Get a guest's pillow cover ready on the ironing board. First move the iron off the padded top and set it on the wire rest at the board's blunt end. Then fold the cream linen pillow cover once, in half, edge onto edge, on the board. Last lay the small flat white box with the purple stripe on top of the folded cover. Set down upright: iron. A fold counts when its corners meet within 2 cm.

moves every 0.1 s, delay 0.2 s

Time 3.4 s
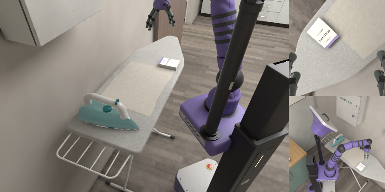C541 R523613536500600500407500462126t518426647i518574647m482574647r482426647e573550468

hold
R498500497t500506500i500494500m500494500r500506500
R496501492500498500500t500512500i500489500m500489500r500511500
R490502482500496500500t500511500i500489500m500489500r500511500
R484503471500494500500t500509499i500490499m500490499r500510499
R480505463500493500500t500506500i500489500m500489500r500511500
R477506458500492500500t500505500i500489500m500489500r500511500
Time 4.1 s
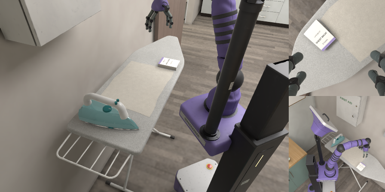C541 R519614528500600500410500457105t518439647i518560647m482560647r482440647e573549465

R476506456500491500500t500505500i500488500m500488500r500512500
R476506456500491500500t500507500i500489500m500489500r500511500
R476506456500492500500t500508500i500490500m500490500r500510500
R476506455499492500500t500508500i500495500m500495500r500505500
R476505456499491500500t500509500i500497500m500497500r500503500
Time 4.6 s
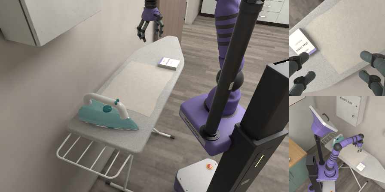C541 R506617504500600501418501443078t518450647i518543647m482543647r482457647e573547456

R476506456500491500500t500498500i500498500m500498500r500502500
R476506456500491501500t500507500i500483498m500483498r500517498
R476506456500491501500t500503500i500499500m500499500r500501500
R476506456500492500500t500504500
R475506456500492500500t500501500
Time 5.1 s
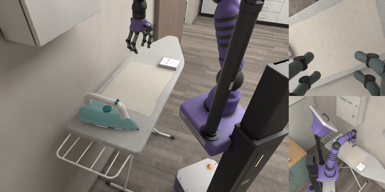C541 R492621479500600501429500430058t518459647i518532646m482532646r482468646e570547452

R475506456500491501500
R476506456500491501500
R476506456499491500500
R476506456499491500500
R476506456500491501500
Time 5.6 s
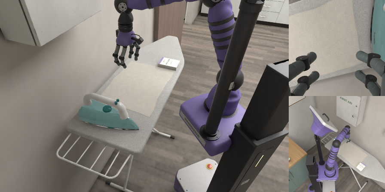C541 R478624454500600501441500419064t518460647i518539647m482539647r482461647e560550449

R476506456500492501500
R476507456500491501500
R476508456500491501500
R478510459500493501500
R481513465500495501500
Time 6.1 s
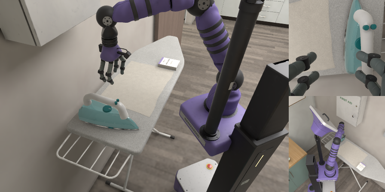C541 R464628430499600501456500410064t518460647i518539647m482539647r482461647e546557444

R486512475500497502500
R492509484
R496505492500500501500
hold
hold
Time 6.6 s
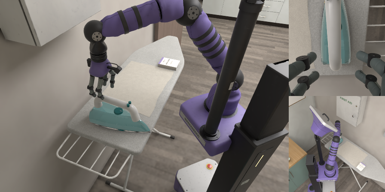C541 R457634417497600501461500408064t518460647i518539647m482539647r482461647e538562440

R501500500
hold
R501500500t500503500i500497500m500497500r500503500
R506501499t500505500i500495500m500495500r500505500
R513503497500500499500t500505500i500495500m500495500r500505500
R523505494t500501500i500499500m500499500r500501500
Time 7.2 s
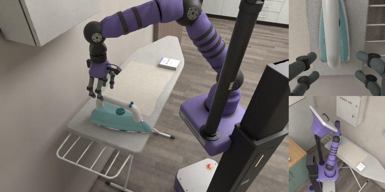C541 R457634417497600501461500408061t518461647i518538647m482538647r482462647e539561440

R529509492499500498500t500511498i500485497m500485497r500515497
R528514492t500503500i500498500m500498500r500502500e517489496
R521521494t500510498i500486497m500486497r500514497
R512526497500500499500t500497501i500505501m500505501r500495501
R504527500
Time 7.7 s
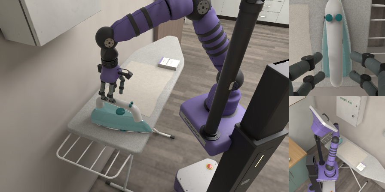C541 R470640414499600500461500408043t518470646i518529646m482529646r482471646e547556439

R500522500
R500514499t500498500
R500506500
hold
hold
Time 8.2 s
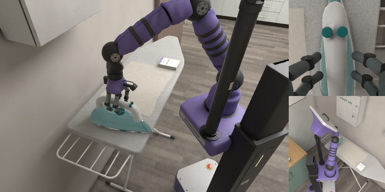C541 R472651413500600500461500408049t518467647i518532647m482532647r482468647e545557439

Rt500501500i500499500m500499500r500501500
Rt500505500i500495500m500495500r500505500
hold
Rt500505500i500495500m500495500r500505500
Rt500505500i500495500m500495500r500505500
Rt500505500i500495500m500495500r500505500
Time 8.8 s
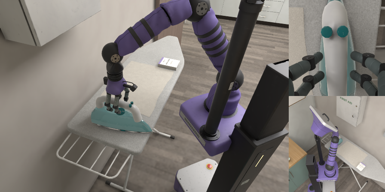C541 R472651413500600500461500408041t518472647i518529647m482529647r482471647e545557439

Rt500505500i500495500m500495500r500505500
Rt500505500i500495500m500495500r500505500
Rt500505500i500495500m500495500r500505500
Rt500505500i500495500m500495500r500505500
Rt500505500i500495500m500495500r500505500
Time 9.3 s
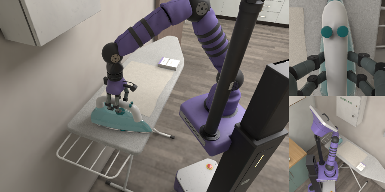C541 R472651413500600500461500408026t518480647i518521647m482521647r482479647e545557439

Rt500505500i500495500m500495500r500505500
Rt500505500i500495500m500495500r500505500
Rt500500499i500495500m500495500r500505500
Rt500499500i500495500m500495500r500505500
Ri500495500m500495500r500505500
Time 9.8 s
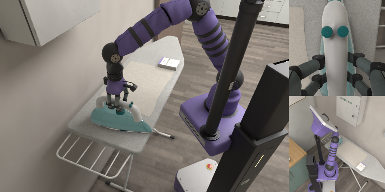C541 R472651413500600500461500408012t518486647i518514647m482514647r482486647e545557439

Ri500495500m500495500r500505500
Ri500500499m500495500r500501500
Rt500508497i500489495m500490495r500511495
Rt500521490i500472484m500473484r500528484
Rt500531482i500459471m500461470r500541470
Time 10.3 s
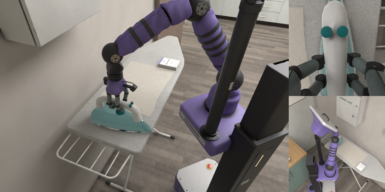C541 R472651413500600500461500408010t518484647i518510647m482508647r482490647e545557439

R500493499t500530481i500459468m500460468r500540468
R500485498t500526484r500539469
R494483491i500462470
R484485480
R477486470
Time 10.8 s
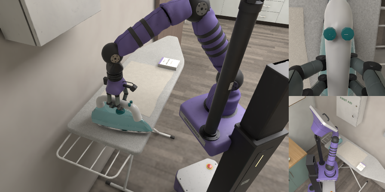C541 R471650412500600500461500408000t518493643i518503644m482505645r482496644e544558438

R474489464
R473493462
R473496463500499500500m500460469
R473495464
R472495463
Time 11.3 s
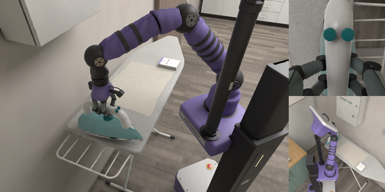C541 R458646394500600501461501408000t518493643i518503644m482505645r482496644e530570428

R473497465
R476501469
R484507479
R493514490
R498514498
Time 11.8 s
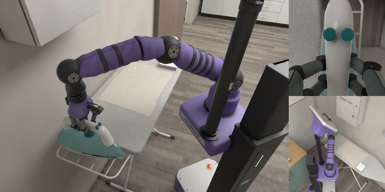C541 R443648376500600501462501408000t518493644i518503644m482505645r482496644e517593412

R500511500
R501508500
R501506500m500460468
R501503501
hold
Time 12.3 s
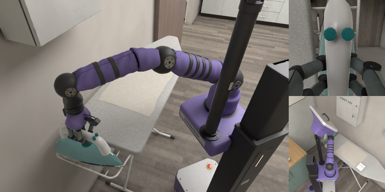C541 R442657374500600501462501408000t518493644i518503644m482505645r482496644e516594412

hold
R500498501t500524485i500464472m500461470r500537471
R500501501t500512494i500480489m500479489r500520489
Rt500499500i500499500m500499500r500501500
Ri500501500m500501500r500499500
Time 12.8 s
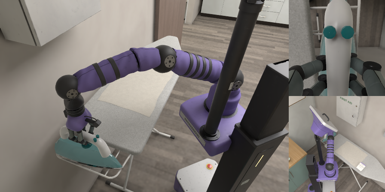C541 R442658374499600500461500408000t519493644i518503644m482505645r482496645e516594412

Rt500499499i500501499m500501499r500499499
Rt500499499i500501499m500501499r500499499
Rt500497500i500502500m500502500r500498500
Rt500489502i500514501m500512501r500488501
Rt500483503i500521502m500517501r500482502
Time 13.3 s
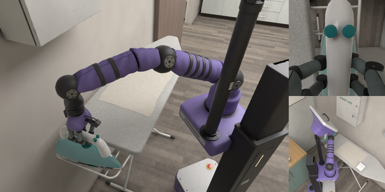C541 R442658375500600500461500408000t519490644i518506644m482508645r482493645e516594412

Rt500479502i500523502m500521501r500478501
Rt500480501i500521501m500521500r500479500
Rt500483500i500518500m500518500r500482500
Rt500491500m500512500r500488500
Rt500497500
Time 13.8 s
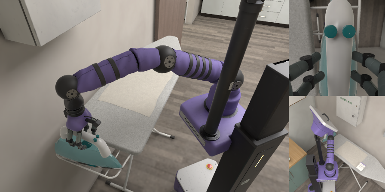C541 R442658375500600500461500408058t519461646i518536647m482536647r482465646e516594412

hold
R500496500
R500489500499500501500
R501478500498500503500
R501466500498500504500
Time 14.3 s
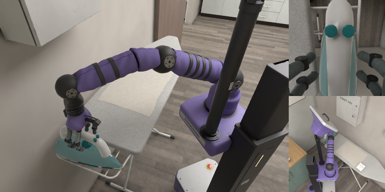C541 R442656374499600500462499408068t519458646i518542646m482542647r482459646e517593413

R503464504498502504500
R507471510499506504500
R511481518499511502500
R515493524499516500500
R516501527500518499500
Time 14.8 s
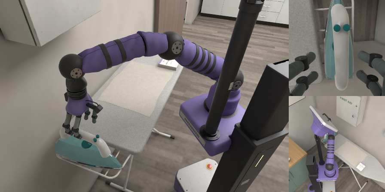C541 R445641379492600497453494412068t519458646i518542646m482542647r482459646e524580418

R517502528500519499500
R517502527499519499500
R517502528499518499500
R517502528500518498500
R517502528500519498500
